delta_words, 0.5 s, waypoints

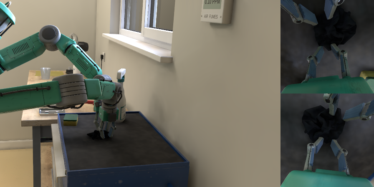R -118 526 1382, -7 98 16, 87 -2 48, 24. L -144 527 1461, 6 98 -17, -94 0 -35, 24. Base. Camera 1506, 1 23 97, 100 -6 0

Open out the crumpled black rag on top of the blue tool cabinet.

R down 7 L down 7 B500500500
